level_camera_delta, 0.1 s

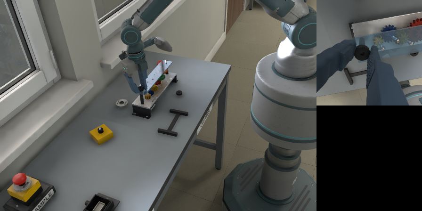R -119 728 1070, 6 100 6, 78 -9 62, 25. Base. Camera 858, -5 61 79, 100 8 0

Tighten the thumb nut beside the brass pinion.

R502500494499558500475 B500500500
